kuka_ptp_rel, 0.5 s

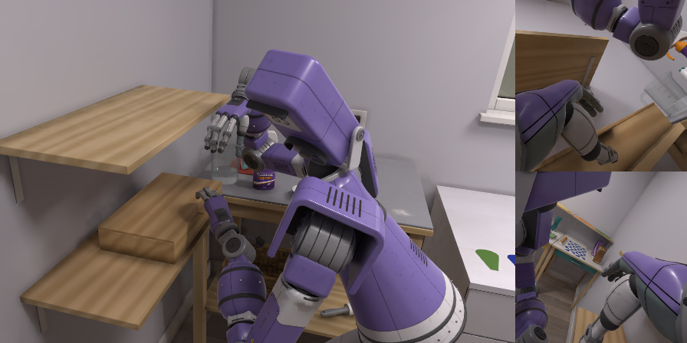R joints 102 35 -15 127 109 -89 12, 339 -51 315, 3 40 -91, 16 90 40, 96, tips 15 -12 123, 21 106 124, 4 106 126, -13 107 122. L joints 48 14 -60 121 -37 -26 54, 433 -175 73, 62 -64 -44, -31 32 -90, 66, tips 15 -7 125, 21 -88 126, 4 -88 125, -13 -88 122. Torso joints 355. Base. Camera 56 864 676, 20 -90 -40, -97 -25 6

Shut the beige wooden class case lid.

R: PTP_REL {A1 0.07, A2 0.00, A3 0.00, A4 -0.03, A5 0.02, A6 -0.01, A7 0.02}
L: PTP_REL {A1 -1.41, A2 2.23, A3 -1.71, A4 5.03, A5 -0.97, A6 -2.93, A7 -0.30}
L: GRIP(96.0)
L: SET_thumb({thumb_x 0.9, thumb_y 11.7, thumb_z -1.8})
L: SET_index({index_x 0.0, index_y -11.8, index_z -1.8})
L: SET_middle({middle_x 0.0, middle_y -12.2, middle_z 0.2})
L: SET_ring({ring_x 0.0, ring_y -12.7, ring_z -0.8})
